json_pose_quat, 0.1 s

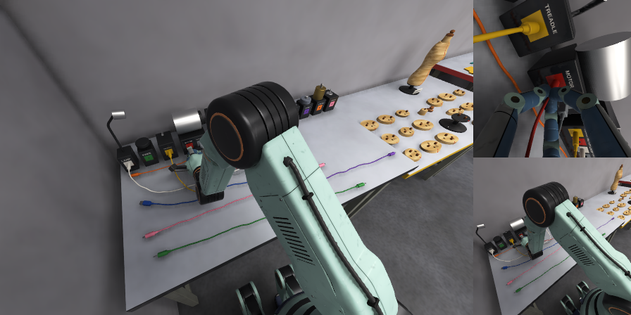R 603 162 47, 97 5 -24, 19 -76 63, 0, tips 0 -10 149, 3 1 145, -10 4 149. Base. Camera 50 181 593, 62 -24 -74, -37 -93 0
{"arm": {"position": [0.603, 0.162, 0.047], "rotation": [0.197, 0.732, 0.288, 0.585], "gripper": 0.000, "thumb": [0.000, -0.010, 0.149], "index": [0.003, 0.001, 0.145], "middle": [-0.010, 0.004, 0.149]}, "base": [0.000, 0.000, 0.000]}

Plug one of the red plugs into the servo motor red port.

{"arm": {"position": [0.613, 0.163, 0.046], "thumb": [0.000, 0.000, 0.143], "index": [0.010, 0.009, 0.150], "middle": [0.004, -0.001, 0.141]}}
